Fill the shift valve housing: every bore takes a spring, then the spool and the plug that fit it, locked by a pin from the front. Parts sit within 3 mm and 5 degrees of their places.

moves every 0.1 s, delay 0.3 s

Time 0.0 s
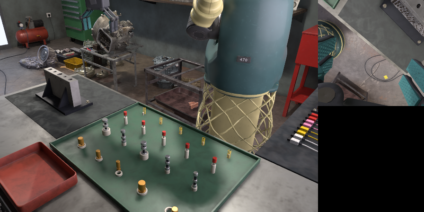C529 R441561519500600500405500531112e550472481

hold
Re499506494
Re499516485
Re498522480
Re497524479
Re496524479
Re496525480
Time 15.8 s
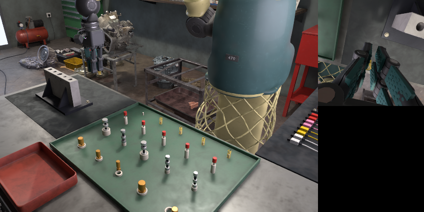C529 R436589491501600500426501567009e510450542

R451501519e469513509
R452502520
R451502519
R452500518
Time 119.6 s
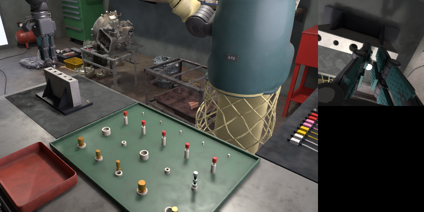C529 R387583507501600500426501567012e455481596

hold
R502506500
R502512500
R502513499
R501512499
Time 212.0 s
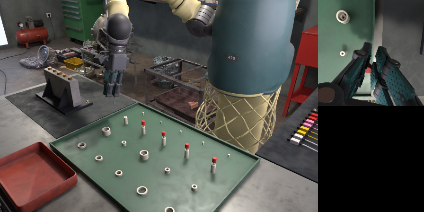C529 R457604466481597488449500586010e456480570

R489498521496513514500
R489498522496512515500
R487498522496510516500
R486498522497508517500
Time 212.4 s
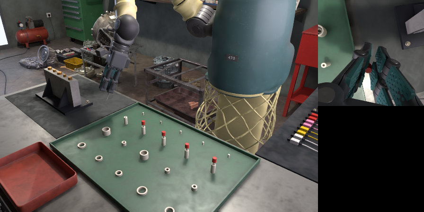C529 R451603475461591486468501595010e466470571

R485497524497506519500
R484496524497503519500
R484497524497500519500
R484499523497497519500e493507496
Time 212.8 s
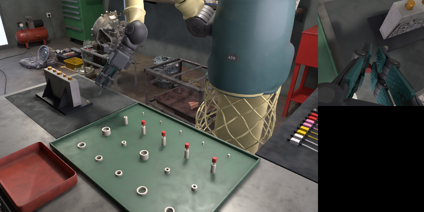C529 R445602485439578488481500598010e475463566

R484499522497493518500e486512503
R484499521496491517500
R485499520496489516500
R486501518496488515500
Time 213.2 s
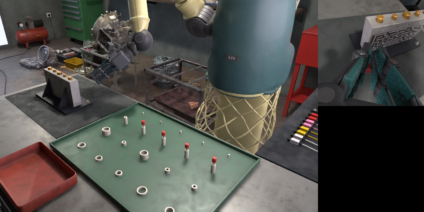C529 R438601495420558483479500598010e476463564

R485502517495487514500
R485502516494487513500
R486501515494486513500
R487500515494485512500
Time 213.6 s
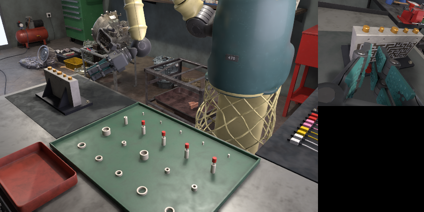C529 R431601503414537465463500593010e468468569

R487500515493485511500
R486500516493485511500
R482501518493485510500
R478501520493487508500
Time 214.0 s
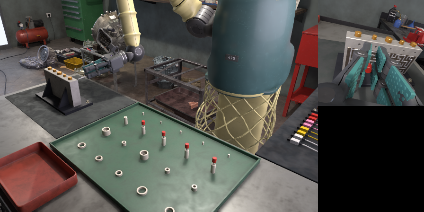C529 R425601510419518444444501583010e459476577

R476502523495491505500
R475503524498496503500
R473501524
R472499523e501499515
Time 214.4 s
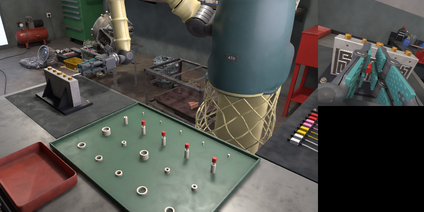C529 R417602518431502428428501569010e452483588

R473498522e502499514
R476499519
R479499514
R483498509
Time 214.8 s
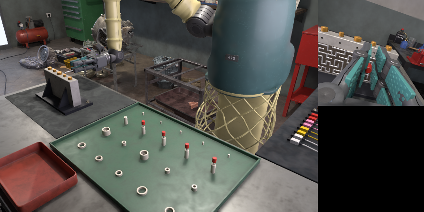C529 R405602528433500426426500567010e451484594

R488498505
R491499501
R495500499
hold
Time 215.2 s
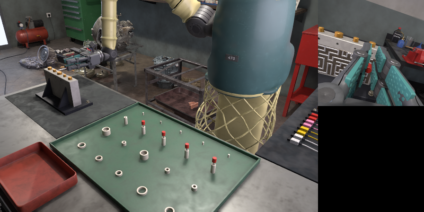C529 R396602534432500426426500568010e452484597

hold
hold
hold
hold
R501499499
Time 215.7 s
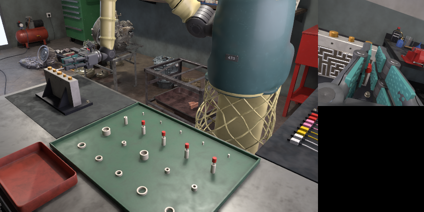C529 R394602534432500427427500568010e452484597

hold
hold
R501499500
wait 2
R499499497500499499500
R497499495501499499500
R495499494
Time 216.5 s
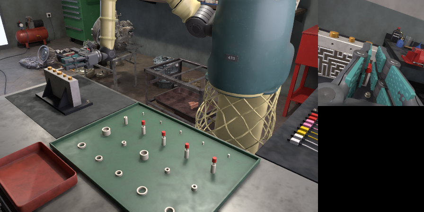C529 R394602534432500427427500568010e452484597

R494500493501500499500
R492500490
R490499488
R489499487
